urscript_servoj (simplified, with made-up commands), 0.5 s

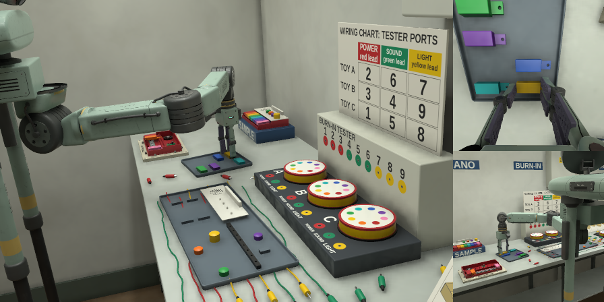R joints 23 93 -87 90 -87 93 -122, 746 205 30, 0 0 -100, -14 99 0, 44. Torso joints 616. Base. Camera 420 -1267 522, 20 93 -31, 97 -24 -9
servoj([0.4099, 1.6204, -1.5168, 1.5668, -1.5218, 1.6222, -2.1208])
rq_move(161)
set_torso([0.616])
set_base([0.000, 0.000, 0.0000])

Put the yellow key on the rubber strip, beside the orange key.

servoj([0.4069, 1.6605, -1.4805, 1.5547, -1.4826, 1.6595, -2.1245])
rq_move(173)
